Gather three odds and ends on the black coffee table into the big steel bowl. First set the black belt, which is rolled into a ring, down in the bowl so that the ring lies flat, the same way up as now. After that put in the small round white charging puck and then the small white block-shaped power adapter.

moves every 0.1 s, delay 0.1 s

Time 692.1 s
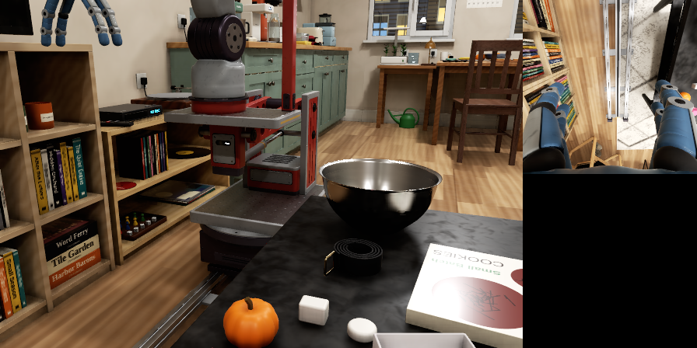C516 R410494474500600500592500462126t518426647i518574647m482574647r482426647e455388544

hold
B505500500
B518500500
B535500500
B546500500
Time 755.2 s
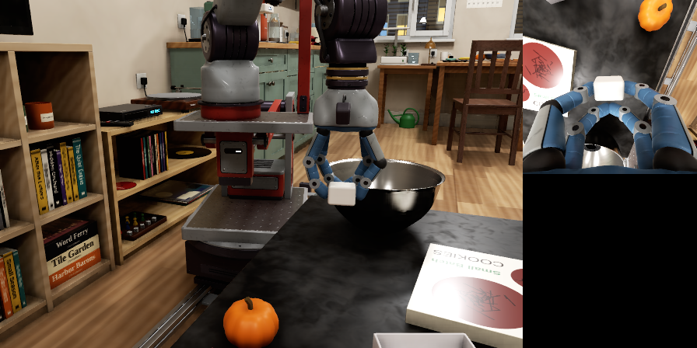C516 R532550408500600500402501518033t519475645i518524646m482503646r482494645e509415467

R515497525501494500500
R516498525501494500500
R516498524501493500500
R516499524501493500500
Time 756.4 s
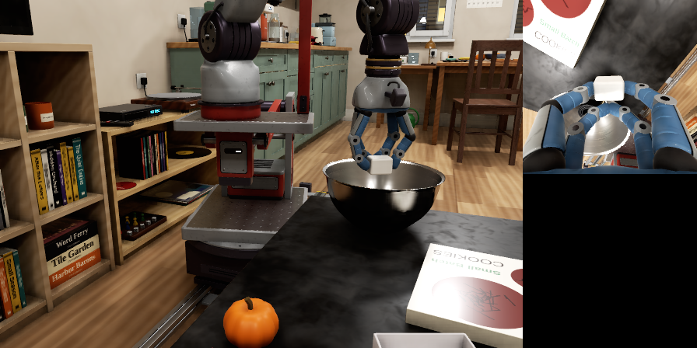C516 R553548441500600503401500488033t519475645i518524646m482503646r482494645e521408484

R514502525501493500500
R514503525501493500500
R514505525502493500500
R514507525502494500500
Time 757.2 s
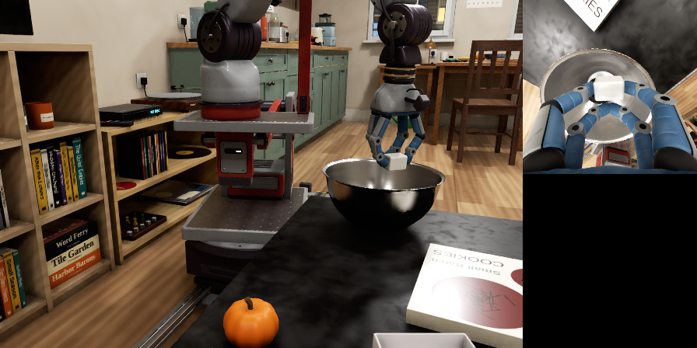C516 R566554463498600507405500467033t519475645i518524646m482503646r482494645e532410491

R508524510502496501500
R506528506
R504528504501498500500
R502525502
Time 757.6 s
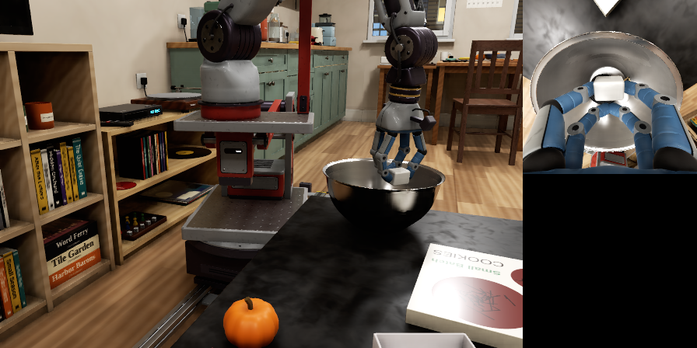C516 R569565467497600509407500463033t519475645i518524646m482503646r482494645e540418487

R501521501501499500500
R500515501t500533485i500452471
R500510500
R500505500
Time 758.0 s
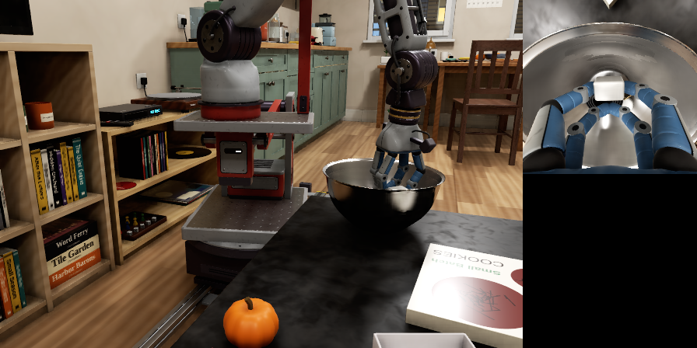C516 R570573468496599510408500461033t519475646i518524646m482503646r482494645e543424484

R500502499
hold
R500500500
hold
R500501500
R500502500
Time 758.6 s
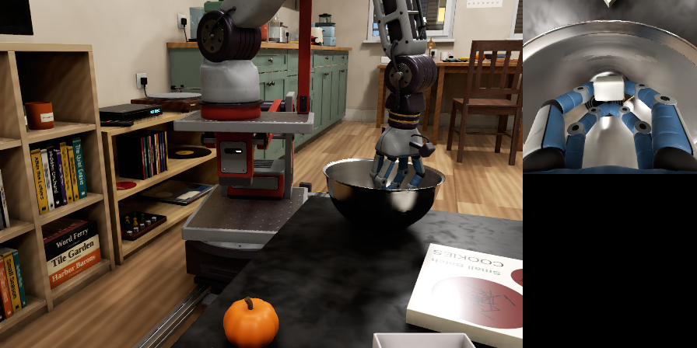C516 R570574467497599510408501461033t519475646i518524646m482503646r482494645e544424484

R500504500
R501506500
R501508500
R500508500
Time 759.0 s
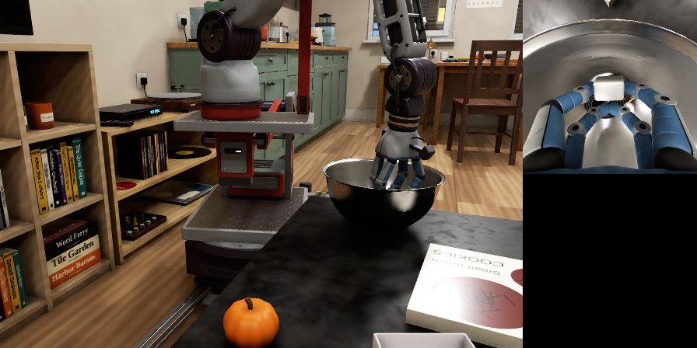C516 R570576467496599510408501461033t519475646i518524646m482503646r482494645e545426483

R500508500
R501509500
R501508500499501501500
R500506500
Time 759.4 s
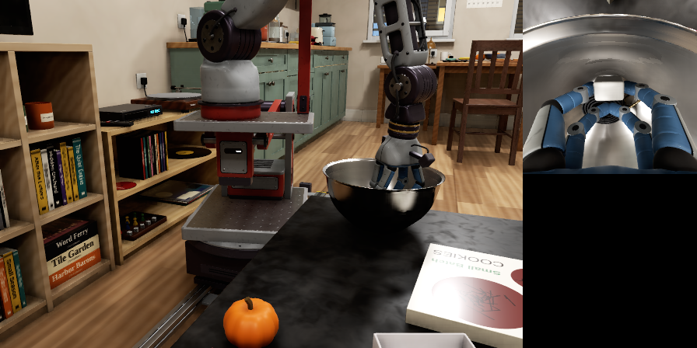C516 R570580467496599510408500461033t519475646i518524646m482503646r482494645e547429482

R500504500500500500500
R500504500
hold
hold
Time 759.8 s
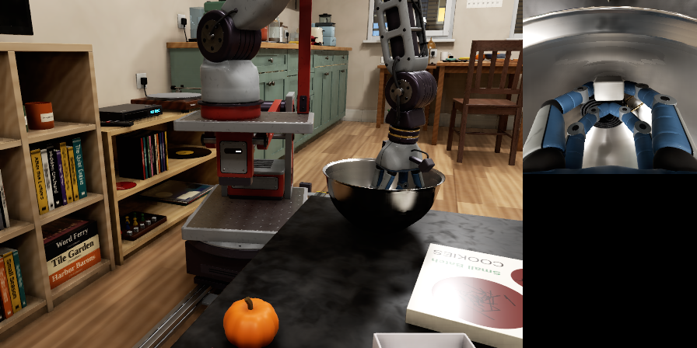C516 R570582467496599510408500462033t519475646i518524646m482503646r482494645e548430482

hold
Rt500526490i500462481m500465475r500534477
Rt500509498i500486496m500487494r500513494
Rt500499500i500500501m500500501r500501500
Ri500501500m500501500r500500499
Rt500500499r500500499
Rt500500499i500500499m500501499
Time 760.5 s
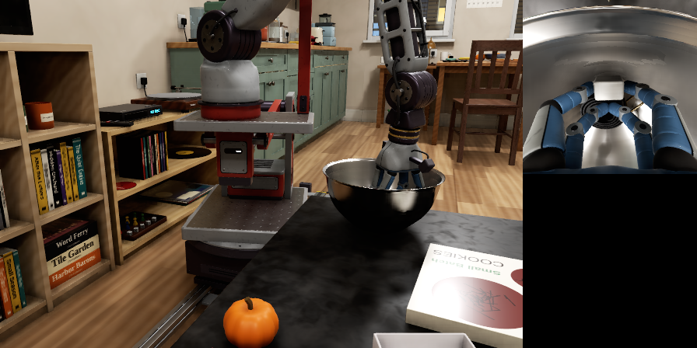C516 R570581467496599510408500462038t519472646i518526647m482504646r482491646e548430482

Rt500498500i500502500m500503500r500499500
Rt500493500i500506500m500510500r500493500
Rt500489501i500510500m500518501r500485501
Rt500490501i500509500m500525500r500481500
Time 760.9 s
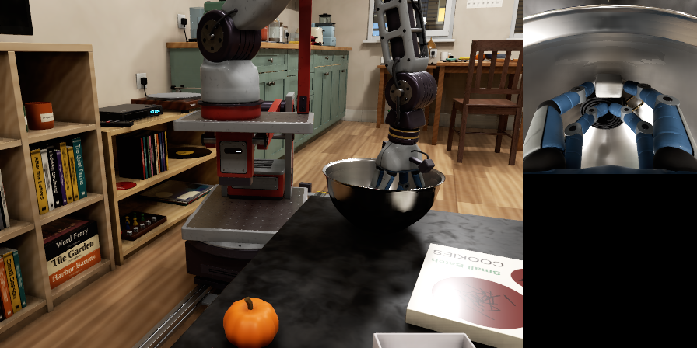C516 R570582467496599510408500462046t519468646i518530646m482509645r482488646e548430482

Rt500495501i500505500m500528500r500482500
Rt500499500i500501500m500528499
Rt500502500i500499500m500513500r500494500
Rt500503500i500498500m500499501
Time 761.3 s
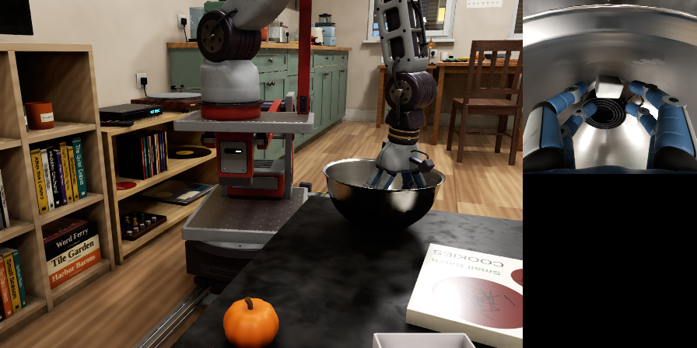C516 R570582467496599510408500462059t519461647i518536646m482540645r482468646e548430482

Rt500503500i500497500m500492501
Rt500503500m500493501
Rt500503500
R501499500t500503500
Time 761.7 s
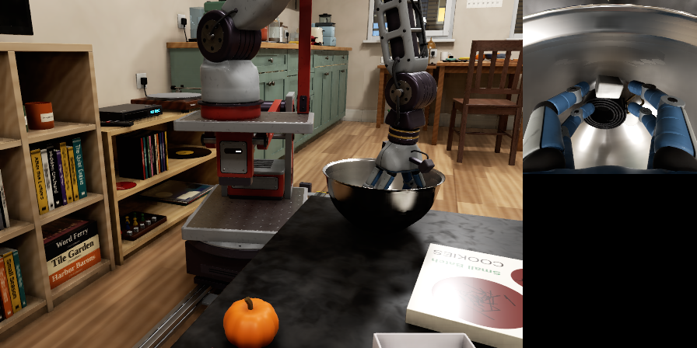C516 R570582467496599510408500462053t519465647i518534646m482534646r482468646e548430482

R500496500m500499500
R499492501
R499488502
R499484502t500498500i500502500m500502500r500497500
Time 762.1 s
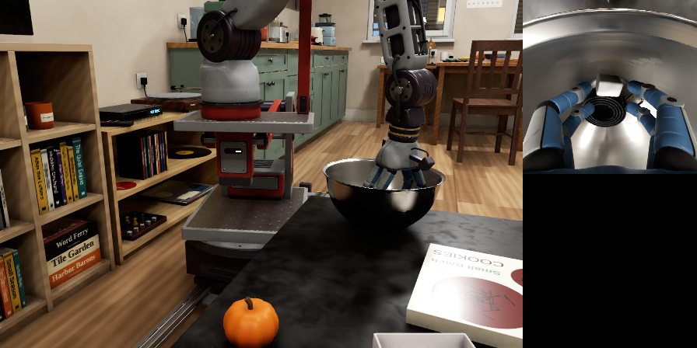C516 R570579468496599509408500462050t519467647i518533646m482533647r482468646e546428483

R498480503499500499500t500495500i500505500m500505500r500494500
R498477503t500491500i500509500m500509500r500491500
R498475504499500500500t500490500i500511500m500511500r500489500
R497475504499500500500t500489500i500511500m500511500r500488500
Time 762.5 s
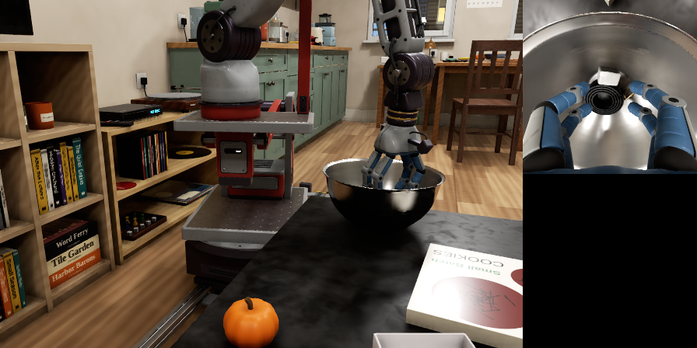C516 R569570469497600508408500462063t519460647i518539647m482539647r482461646e541420488

R497475504498500499500t500489500i500511500m500511500r500488500
R496475504t500489500i500512500m500512500r500488500
R496474503499500500500t500489500i500512500m500512500r500489500
R495475503498500500500t500489500i500512500m500512500r500489500
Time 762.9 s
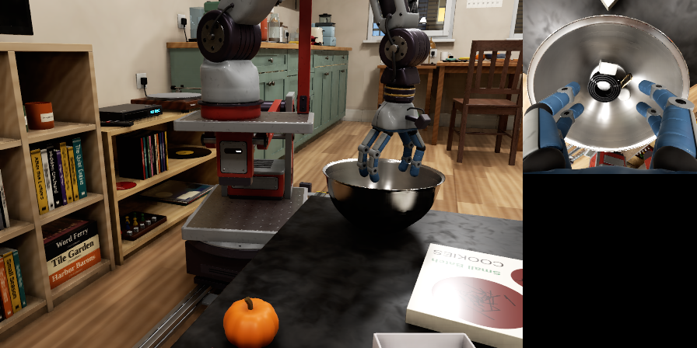C516 R568559471498600506408500462091t519446647i518553647m482553647r482446647e535411494

R496475503498500499500t500488500i500511500m500511500r500489500
R496475503t500489500i500511500m500511500r500488500
R495475502499500500500t500490500i500511500m500511500r500489500
R495475501t500493500i500508500m500508500r500492500
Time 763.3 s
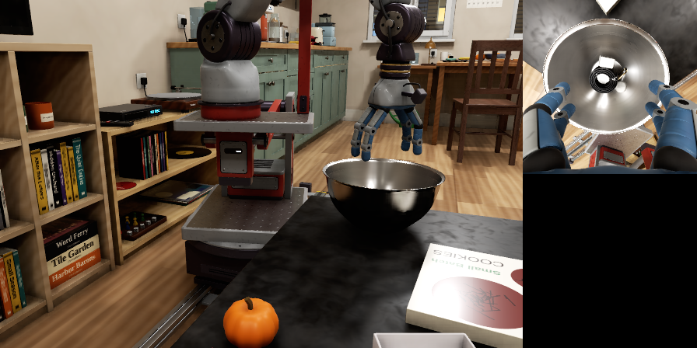C516 R566548472499600504408500462121t519431647i518568647m482568647r482432647e527403500

R495475501499500500500
R495475500i500501500m500501500
R495475500499500500500
R495475500
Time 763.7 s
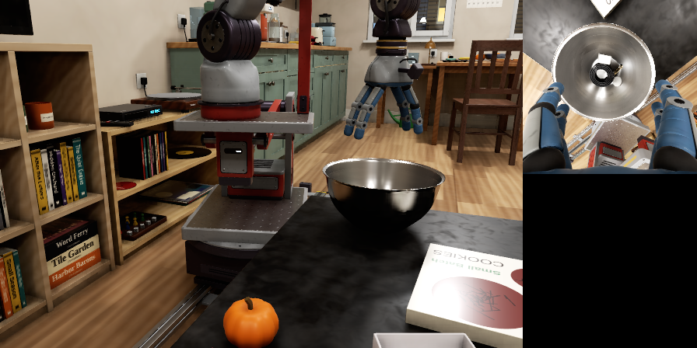C516 R564537472499600502408500462126t519426647i518574647m482574647r482426647e519397506

R495475500499500499500
R495476500
R496479500
R497482499
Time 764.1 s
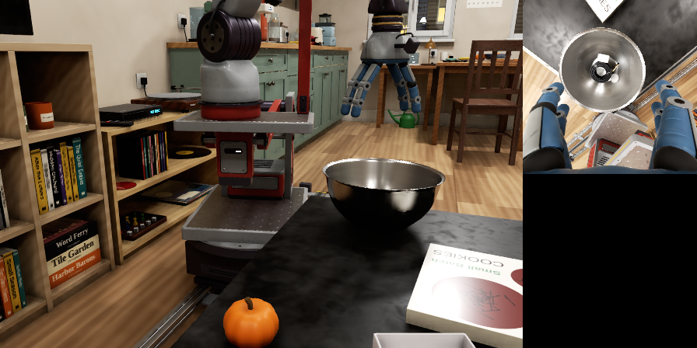C516 R561526472500600501408501462126t519426647i518574647m482574647r482426647e511393511

R497487499
R498490500
hold
hold
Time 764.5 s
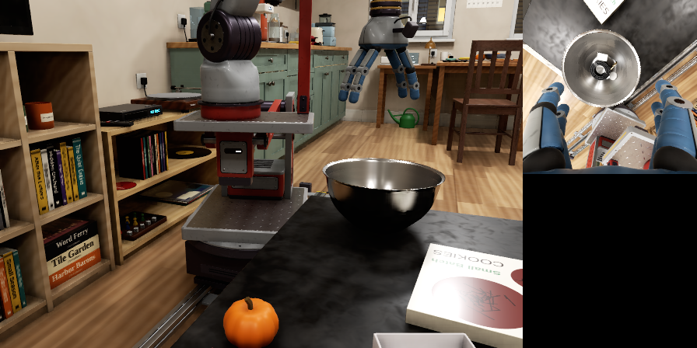C516 R560521472500600501408501462126t519426647i518574647m482574647r482426647e508391513

R500500500
hold
hold
hold
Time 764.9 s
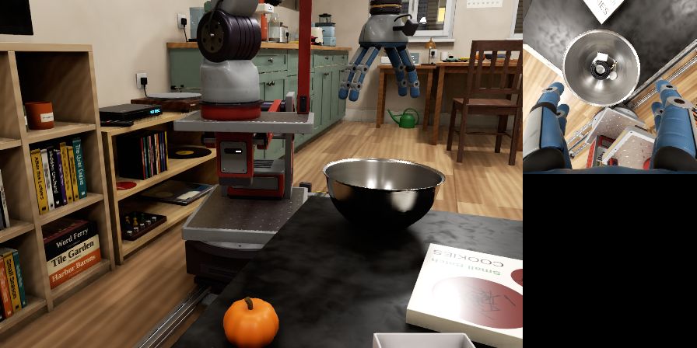C516 R560521472500600501408500462126t519426647i518574647m482574647r482426647e508391513

hold
hold
hold
hold
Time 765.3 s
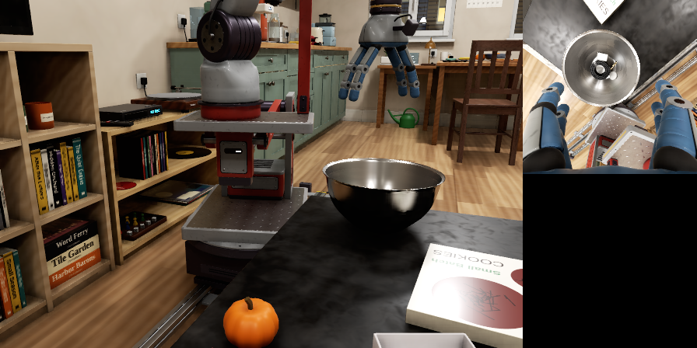C516 R560521472500600501408500462126t519426647i518574647m482574647r482426647e508391513

done
